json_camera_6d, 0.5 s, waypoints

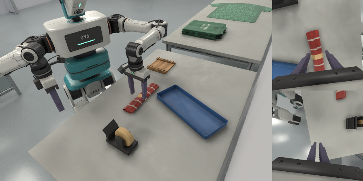R -335 73 794, 13 81 57, 59 40 -70, 12. L 12 21 951, 8 77 63, -77 -36 53, 70. Base. Camera 659, -8 -77 -63
{"right": {"position": [-0.335, 0.073, 0.794], "rotation": [0.798, -0.429, 0.424, 0.588, 0.398, -0.704], "gripper": 0.012}, "left": {"position": [0.012, 0.021, 0.951], "rotation": [-0.631, 0.529, -0.568, -0.772, -0.355, 0.527], "gripper": 0.070}, "base": [0.000, 0.000, 0.000]}

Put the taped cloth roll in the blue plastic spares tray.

{"right": {"position": [-0.335, 0.073, 0.794], "rotation": [0.798, -0.428, 0.424, 0.588, 0.398, -0.704], "gripper": 0.012}, "left": {"position": [0.031, -0.013, 0.989], "rotation": [-0.555, 0.566, -0.610, -0.828, -0.305, 0.470], "gripper": 0.070}, "base": [0.018, 0.000, -0.088]}
